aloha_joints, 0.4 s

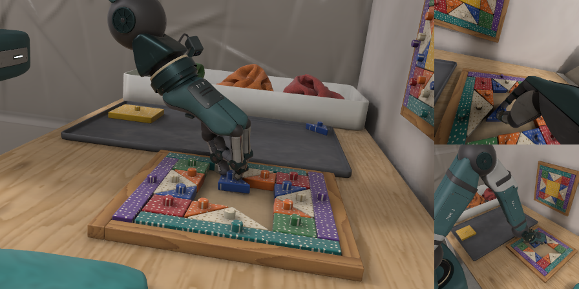R joints 12 33 127 -22 31, 564 -75 827, 20 28 -94, 80 -59 0, 1, tips 16 35 124, 16 59 125, 7 44 69. Torso joints 591. Base. Camera 586 -661 1033, -7 96 -28, 99 10 9
[0.207, 0.574, 2.224, -0.376, 0.549, 0.01, 0.016, 0.035, 0.124, 0.016, 0.059, 0.125, 0.007, 0.044, 0.069, 0.591, 0.000, 0.000, 0.000]

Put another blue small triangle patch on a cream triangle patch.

[0.201, 0.582, 2.221, -0.381, 0.551, 0.00, 0.015, 0.040, 0.123, 0.016, 0.055, 0.124, 0.007, 0.044, 0.069, 0.591, 0.000, 0.000, 0.000]
